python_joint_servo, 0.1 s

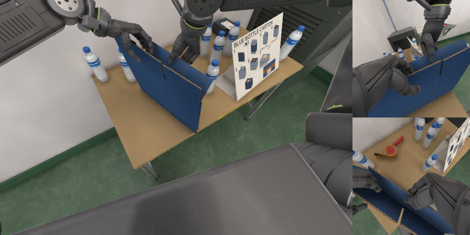R joints 126 46 -116 117 100 -69 133, 476 -119 339, -3 63 -77, 47 -67 -57, 0, tips 13 30 103, 17 40 105, 3 40 103, -10 40 102, -23 40 91. L joints 94 29 -87 85 123 -53 -7, 519 -38 348, -32 -31 -90, -47 87 -13, 34, tips 12 -16 104, 17 -63 105, 3 -62 105, -10 -63 102, -23 -65 92. Torso joints 720. Base. Head -17 60. Camera 118 -20 633, 48 -15 -87, -29 -96 0
right.servo_j([2.195, 0.811, -2.024, 2.036, 1.749, -1.204, 2.315])
right.gripper.move(0.000)
right.move_thumb(0.013, 0.030, 0.103)
right.move_index(0.017, 0.040, 0.105)
right.move_middle(0.003, 0.040, 0.103)
right.move_ring(-0.010, 0.040, 0.102)
right.move_little(-0.023, 0.040, 0.091)
left.servo_j([1.648, 0.498, -1.525, 1.483, 2.151, -0.925, -0.124])
left.gripper.move(0.034)
left.move_thumb(0.012, -0.016, 0.104)
left.move_index(0.017, -0.063, 0.105)
left.move_middle(0.003, -0.062, 0.105)
left.move_ring(-0.010, -0.063, 0.102)
left.move_little(-0.023, -0.065, 0.092)
torso.move(0.720)
base.move(0.000, 0.000, 0.000)
head.move(-0.297, 1.045)

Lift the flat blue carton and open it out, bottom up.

right.servo_j([2.195, 0.811, -2.024, 2.037, 1.749, -1.203, 2.316])
right.move_thumb(0.015, 0.059, 0.089)
right.move_index(0.015, 0.018, 0.092)
right.move_middle(0.004, 0.035, 0.100)
right.move_ring(-0.010, 0.037, 0.100)
left.servo_j([1.541, 0.486, -1.367, 1.483, 2.014, -1.010, -0.063])
left.gripper.move(0.027)
left.move_thumb(0.012, -0.021, 0.104)
left.move_index(0.017, -0.058, 0.105)
left.move_middle(0.003, -0.058, 0.105)
left.move_ring(-0.010, -0.058, 0.102)
left.move_little(-0.023, -0.060, 0.092)
head.move(-0.295, 1.045)
